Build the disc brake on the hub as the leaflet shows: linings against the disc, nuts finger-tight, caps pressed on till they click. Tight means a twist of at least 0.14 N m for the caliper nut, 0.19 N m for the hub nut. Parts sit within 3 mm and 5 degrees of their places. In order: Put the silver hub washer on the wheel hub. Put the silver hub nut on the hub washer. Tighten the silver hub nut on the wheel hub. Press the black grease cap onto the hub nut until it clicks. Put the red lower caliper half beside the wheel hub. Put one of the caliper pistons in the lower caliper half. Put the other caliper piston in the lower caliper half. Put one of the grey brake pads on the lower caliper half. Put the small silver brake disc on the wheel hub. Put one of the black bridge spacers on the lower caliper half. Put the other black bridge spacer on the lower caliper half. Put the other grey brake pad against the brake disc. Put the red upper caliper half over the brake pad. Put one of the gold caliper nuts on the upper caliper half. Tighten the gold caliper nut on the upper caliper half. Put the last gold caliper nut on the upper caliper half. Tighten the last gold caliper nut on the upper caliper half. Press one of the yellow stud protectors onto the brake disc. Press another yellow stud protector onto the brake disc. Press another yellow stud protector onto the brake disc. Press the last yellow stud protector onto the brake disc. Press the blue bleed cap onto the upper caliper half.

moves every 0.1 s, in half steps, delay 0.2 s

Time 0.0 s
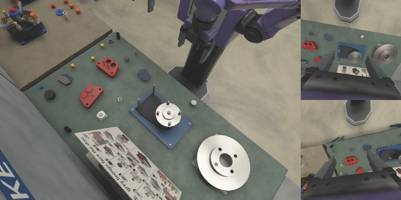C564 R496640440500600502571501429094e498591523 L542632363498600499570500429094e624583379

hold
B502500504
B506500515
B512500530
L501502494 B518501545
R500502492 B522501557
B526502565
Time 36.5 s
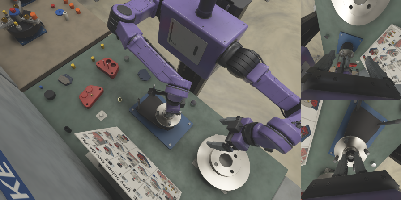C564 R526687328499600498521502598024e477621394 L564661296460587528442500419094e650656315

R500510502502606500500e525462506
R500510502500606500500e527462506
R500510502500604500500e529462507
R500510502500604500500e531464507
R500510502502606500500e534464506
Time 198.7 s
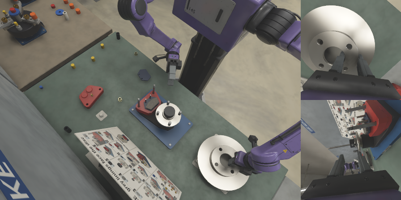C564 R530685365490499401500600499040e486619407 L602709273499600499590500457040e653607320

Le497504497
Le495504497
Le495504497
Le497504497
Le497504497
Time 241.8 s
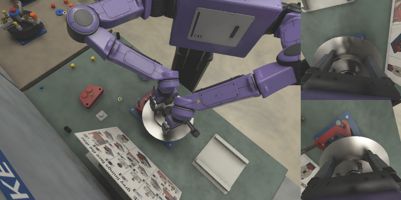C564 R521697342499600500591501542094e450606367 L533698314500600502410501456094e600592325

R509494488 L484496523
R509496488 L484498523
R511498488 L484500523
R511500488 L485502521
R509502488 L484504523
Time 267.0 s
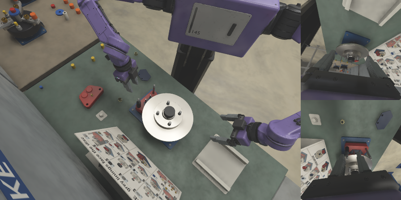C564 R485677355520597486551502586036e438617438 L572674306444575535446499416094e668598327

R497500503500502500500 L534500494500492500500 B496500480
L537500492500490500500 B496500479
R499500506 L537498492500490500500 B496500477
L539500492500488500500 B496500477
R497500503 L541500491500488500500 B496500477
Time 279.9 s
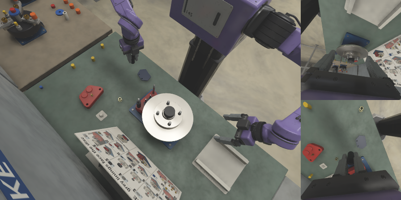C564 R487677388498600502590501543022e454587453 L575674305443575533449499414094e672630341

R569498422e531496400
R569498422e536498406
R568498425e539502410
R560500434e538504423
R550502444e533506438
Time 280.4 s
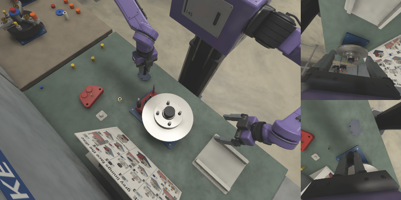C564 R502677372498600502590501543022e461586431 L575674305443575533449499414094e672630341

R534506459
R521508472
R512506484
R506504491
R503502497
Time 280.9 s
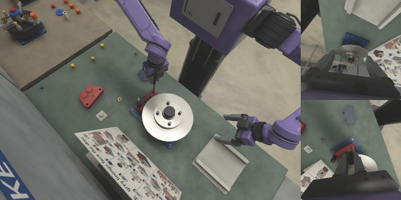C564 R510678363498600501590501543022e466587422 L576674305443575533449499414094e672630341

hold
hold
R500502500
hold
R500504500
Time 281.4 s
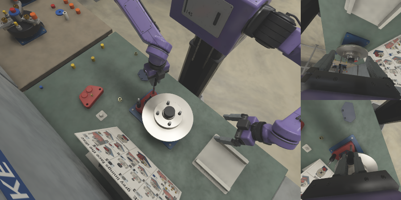C564 R511679362498600501590501543022e466588421 L576674305443575533449499414094e672630341

R500504498
R500506498
R500508498
R500508500
R500508500
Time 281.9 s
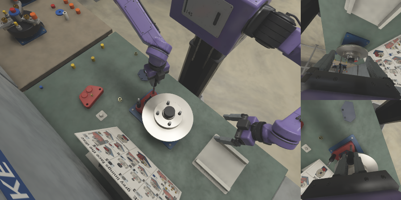C564 R511680361498600501590501543022e466588421 L576674305443575533449499414094e672630341

R500508500
R500510500
R500510500
R500512500
R500512498
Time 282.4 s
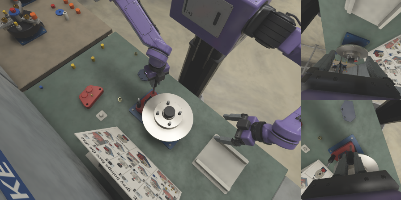C564 R511681362498600501590501543022e467589420 L576674306443575533449499414094e672630341

R501512496
hold
hold
hold
hold
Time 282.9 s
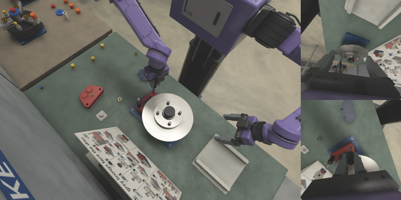C564 R511683362498600501590501543022e467590419 L575674306443575533449499414094e672630341

R501502496
R501506496
R501514496e497514497
R500522498
R498530498
R499534496
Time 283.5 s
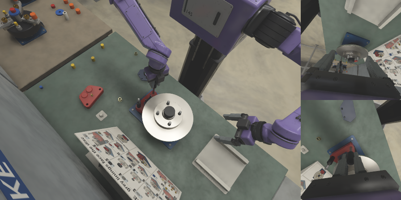C564 R511686362498600501590501543022e467591419 L575674306443575533449499414094e672630341

R501536496
R501538496
R501538496
R499538496e500528492
R498536498
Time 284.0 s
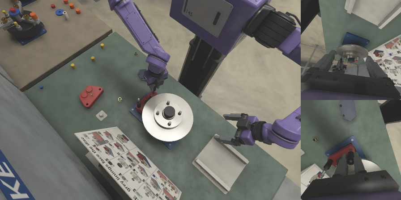C564 R511693362498600501590501543022e467595417 L575674306443575533449499414094e672630341

R498534498
R498528498
R498522498
R500516498
R500512498
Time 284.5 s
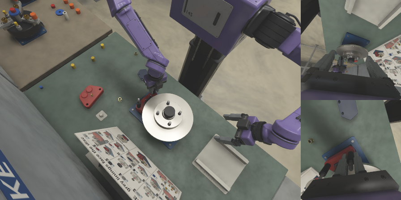C564 R511700362498600501590501543022e467600415 L576674306443575533449499414094e672630341

R500508498
hold
hold
R498504498500500500515
R498504498500500500508
hold
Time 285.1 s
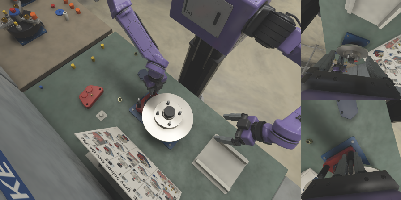C564 R511701362498600501590501543022e467601415 L576674306443575533449499414094e672630341

R500502500
hold
R502496502
R502490500
R500480500
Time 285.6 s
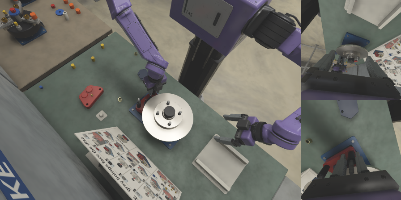C564 R511702362498600501590501543030e467601415 L576674305443575533449499414094e672630341

R500472500
R500462500e495480511
R500452500500500500505e495478513
R498444500e494472515
R500440500e496466516
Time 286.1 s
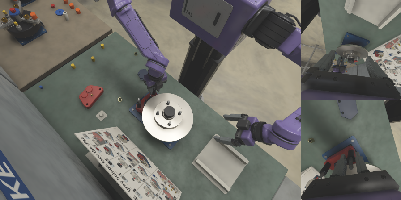C564 R511696362498600501590501543031e467597416 L576674305443575533449499414094e672630341

R500440500e498466516
R502446502
R502458502
R500472500
R500484500
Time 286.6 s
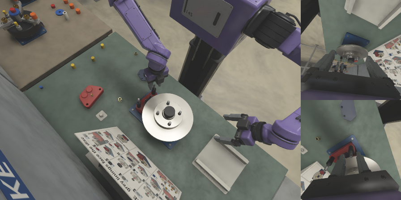C564 R511685362498600500590501543035e466591420 L576674305443575533449499414094e672630341

R500494500
hold
hold
R497500503500496500504
R494500509500492500506
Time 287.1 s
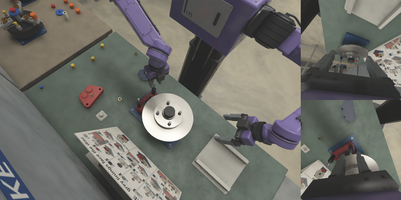C564 R511682362498600500590501543035e467589420 L575674305443575533449499414094e672630341

R490498518500482500500
R487498528500474500508
R483496539500464500500e473506535
R479494546500458500507e469508544
R476494550500454500500e468510550
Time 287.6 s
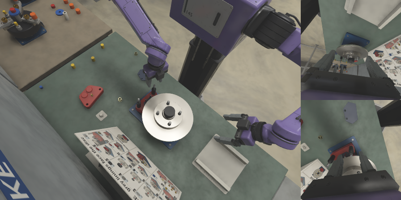C564 R509682365498600500585501553049e464590424 L576674305443575533449499414094e672630341

R476494552502452500508e469508552
R474496551502452500500e471510553
R476498552502452500506
R478500550500452500500
R483504547500452500505
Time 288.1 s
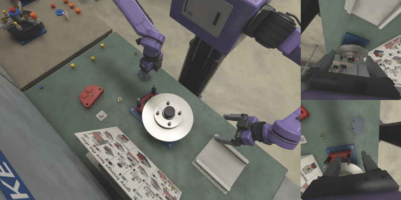C564 R504680375498600500563501578070e457592435 L575674305443575533449499414094e672630341

R486510544500452500500
R489518539500452500504e484524535
R492524535502452500500e485528529
R492528533500452500504
R492530533500452500500
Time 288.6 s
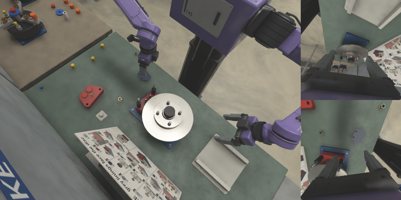C564 R501682384499600499532501595079e454595444 L576674305443575533449499414094e672630341

R493530531500452500504
R493530531500452500500
R493530529500454502504e493528523
R493530529500454502500
R495532530500454500503
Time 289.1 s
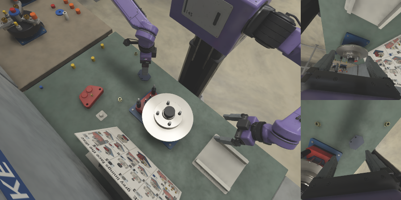C564 R499689390499600499497501600091e452600450 L576674305443575533449499414094e672630341

R494536525500456500500
R497544524500460500500
R498552516500466500500
R500558508500472500500e497538495
R499564504500478500500e499542487
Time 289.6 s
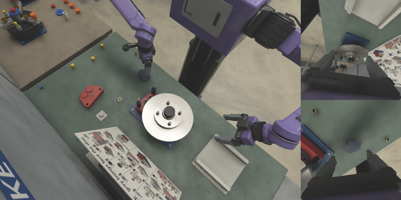C564 R498696395499600498466501594094e450606453 L575674306443575533449499414094e672631341

R498566500500482500500e503542486
R498562500500484500500e503538486
R498554500500486500500e503532488
R500540500500488500500
R502528502
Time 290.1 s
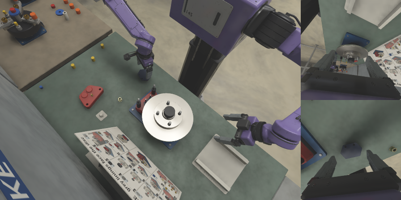C564 R498709395500600499452501588094e451614450 L575674305443575533449499414094e672630341

hold
hold
hold
hold
R500502500
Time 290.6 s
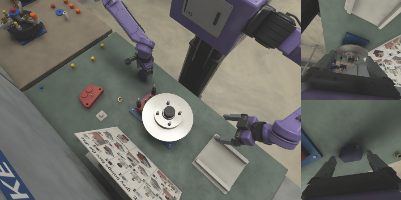C564 R498714396500600499448501586094e451616449 L575674305443575533449499414094e672630341

R498506500
R498510500
R500514500
R500520502
R500522502
R500522502
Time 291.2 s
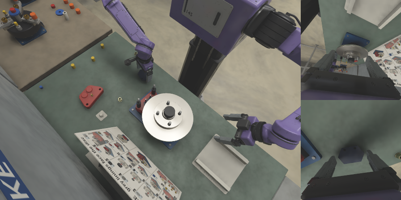C564 R498716395500600499448501586094e451618448 L575674305443575533449499414094e672630341

R500518500
R500514500
R500510500
hold
hold
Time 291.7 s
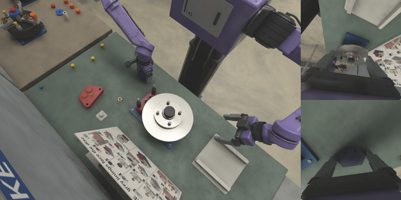C564 R498720396500600499448501586094e452619447 L575674305443575533449499414094e672630341

hold
R500500500500500500460
R500500500500500500460
R500500500500500500490
R498500500500500500490
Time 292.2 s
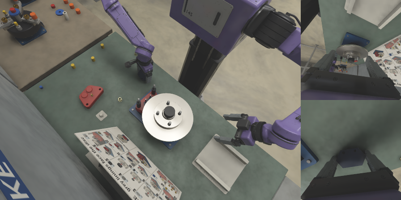C564 R498720396500600499448501586085e452620447 L575674305443575533449499414094e672630341

R498500500498500500490
hold
R500500500
hold
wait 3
R500496502
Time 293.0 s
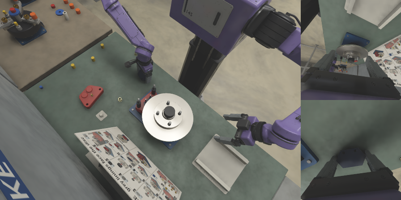C564 R498720395500600498448501586085e452620448 L575674305443575533449499414094e672630341

R500490502e500500508
R500478502e498492510
R500466500e498484510
R500452498500502500500e498474510
R501440494502508500500e496466507
R499428487502518500500e496460507
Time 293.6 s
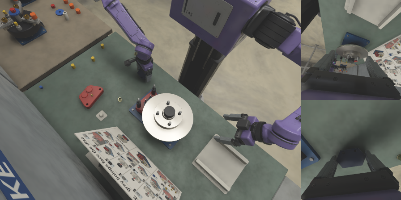C564 R498716396500600498448502586085e451617450 L575674305443575533449499414094e672630341

R496422483500528500500
R495416476500538500500
R498412473500544500500
R499412469500548500500
R499414467500550500500e506450491
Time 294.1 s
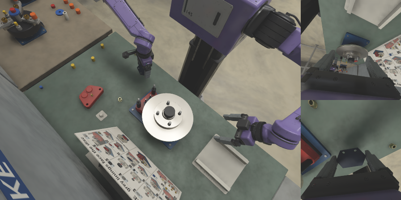C564 R497699392499600498467501594085e451608451 L575674305443575533449499414094e672630341

R503422462502550500500
R504432454500550500500
R508450440500548500500
R513466427500550500500
R517480418500550500500e525484426
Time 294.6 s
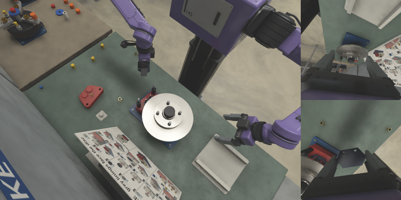C564 R497684384498600499503501600085e453597446 L575674306443575533449499414094e672630341

R522488413500550500500
R523494411500550500500
R522496413498550500500
R524494413498550500500e539498427
R524494413498548500500
